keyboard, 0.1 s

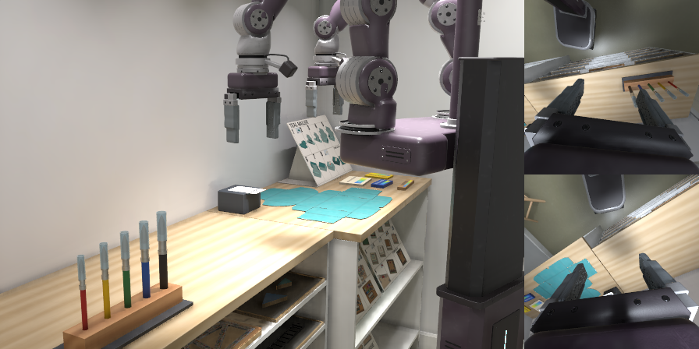R 174 145 1585, 0 100 0, -76 0 -65, 94. L -18 151 1148, 0 100 0, -76 0 -65, 94. Base. Camera 1396, 0 20 98, 100 0 0

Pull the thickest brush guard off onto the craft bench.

L> a2 f1 w1 j1 x3
